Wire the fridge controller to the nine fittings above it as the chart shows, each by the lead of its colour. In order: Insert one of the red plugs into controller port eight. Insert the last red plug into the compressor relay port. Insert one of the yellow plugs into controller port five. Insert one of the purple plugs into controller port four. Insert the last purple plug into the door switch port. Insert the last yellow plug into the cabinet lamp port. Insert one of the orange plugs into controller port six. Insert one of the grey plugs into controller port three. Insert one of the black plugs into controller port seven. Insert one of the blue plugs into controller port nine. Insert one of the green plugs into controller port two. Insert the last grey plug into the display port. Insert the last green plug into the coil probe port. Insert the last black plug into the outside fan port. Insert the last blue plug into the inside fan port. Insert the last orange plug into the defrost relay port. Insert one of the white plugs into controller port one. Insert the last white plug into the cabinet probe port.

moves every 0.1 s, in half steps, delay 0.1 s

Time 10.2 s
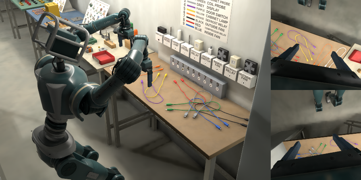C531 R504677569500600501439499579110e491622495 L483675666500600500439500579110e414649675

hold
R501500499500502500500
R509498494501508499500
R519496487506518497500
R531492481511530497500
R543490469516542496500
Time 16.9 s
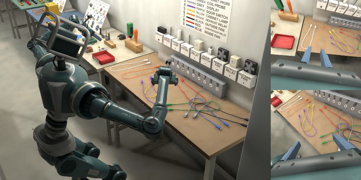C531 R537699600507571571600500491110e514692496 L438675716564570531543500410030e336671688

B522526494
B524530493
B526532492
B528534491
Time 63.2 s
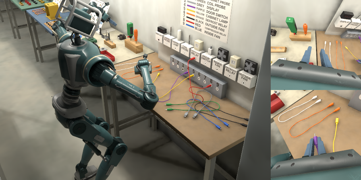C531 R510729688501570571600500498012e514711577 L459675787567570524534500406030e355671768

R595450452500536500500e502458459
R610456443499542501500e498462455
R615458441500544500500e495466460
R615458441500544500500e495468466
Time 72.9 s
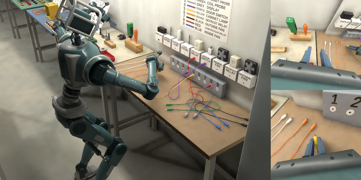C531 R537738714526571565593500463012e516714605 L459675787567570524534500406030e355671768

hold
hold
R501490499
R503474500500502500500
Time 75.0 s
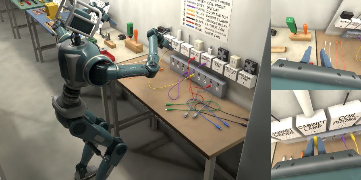C531 R560700720562568539553500415012e518692629 L459675787567570524534500406030e355671768

R504506504499502501500
R508504506
R508502506
R510500507
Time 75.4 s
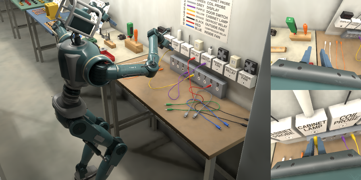C531 R561701720562569538552500415012e518692630 L459675787567570524534500406030e355671768

R511500509
R513500507
R513500507
R517500509
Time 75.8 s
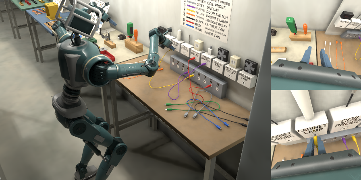C531 R563701722562569538552500415012e517691632 L459675786567570524534500406030e355671768

R520502512
hold
R511502506
hold
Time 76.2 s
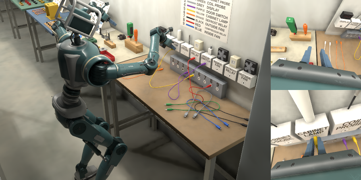C531 R565701723561570537552500415012e517690634 L459675786567570524534500406030e355671768

hold
R504502501
R499502499
R497502497e506496492
hold
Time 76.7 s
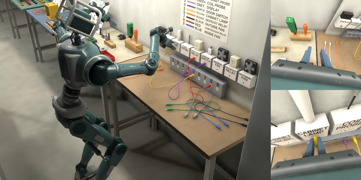C531 R565701723562569538552500415012e518690632 L459675787567570524534500406030e355671768

hold
R499502499499500501500
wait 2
R499502499499500501514
R497502497499500501513
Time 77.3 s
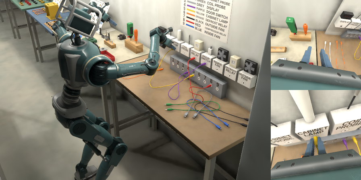C531 R565701723562568538552500415012e518689632 L459675787567570524534500406030e355671768

R499500499
hold
R500498500
R493492496
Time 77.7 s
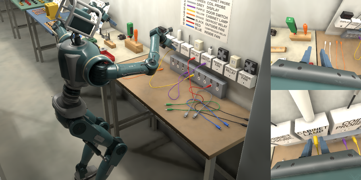C531 R564701722562569538552500415025e518689632 L459675787567570524534500406030e355671768

R485484490
R468474478
R448470470
R431486467500502500500
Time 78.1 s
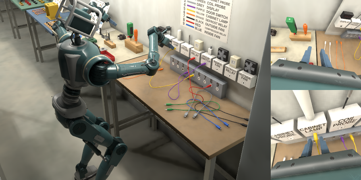C531 R559697719562569538553500415025e519689630 L459675787567570524533500406030e355671768

R420510472499506504500e504508484
R426550496496510507500e497508503
R436584523494512508500e490502524
R444606543493514510500e477514548
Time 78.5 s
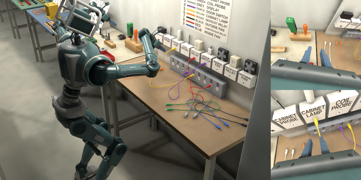C531 R544703716562571534548500412025e519690627 L459675786567570524533500406030e355671768

R454610550494516511500e468520559
R464610546496514510500e468522551
R477604539497512508500e468526542
R490588527
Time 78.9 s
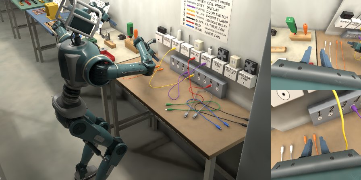C531 R535726726560577524538500408025e514693638 L459675787567570524534500406030e355671768

R500566514500502503500
R503540506
R503520503500500500500
R501508501
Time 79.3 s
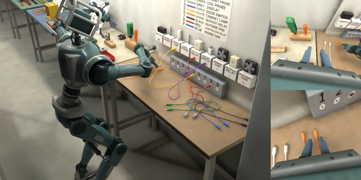C531 R535739729559578523536500407025e509699642 L459675786567570524534500406030e355671768

hold
hold
hold
R510506502
R520512506500498500497
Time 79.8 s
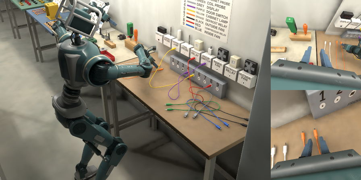C531 R535739730559578523536500407025e509699642 L459675787567570524534500406030e355671768

R531522512500498500507
R537530515500498500514
R531530512e493500510
R518526507501498499491e499492507
